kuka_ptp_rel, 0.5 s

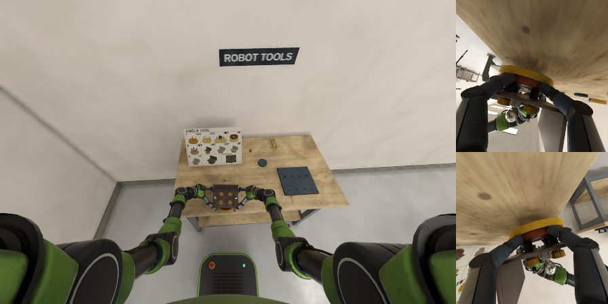R joints 2 6 54 76 -42 149, 491 -50 55, -8 81 -58, -99 -1 12, 66, tips 0 -24 145, 12 34 150, -12 85 142. L joints 7 8 52 74 -47 147, 496 82 56, -10 -81 -58, 99 -4 -12, 65, tips 0 22 146, 12 -36 148, -12 -85 142. Torso joints 844. Base. Head 0 52. Camera 113 0 1023, 62 0 -79, 0 -100 0

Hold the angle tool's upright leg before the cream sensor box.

R: GRIP(53.2)
R: SET_thumb({thumb_x 0.0, thumb_y 7.2, thumb_z 0.1})
L: GRIP(63.1)
